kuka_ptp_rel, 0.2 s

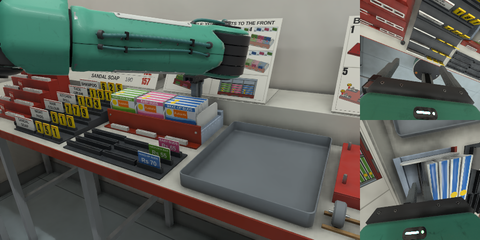R joints 75 45 -77 73 -98 93 -51, 684 -372 931, -8 2 -100, -97 22 9, 17. L joints 76 46 -57 107 87 -115 58, 557 249 1102, 0 0 -100, 0 -100 0, 110. Torso joints 656. Base. Camera -194 -627 1226, 87 32 -38, 33 -94 -5

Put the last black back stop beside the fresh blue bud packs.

R: PTP_REL {A1 0.46, A2 -0.10, A3 0.12, A4 -0.10, A5 0.16, A6 0.54, A7 0.00}
R: GRIP(17.7)
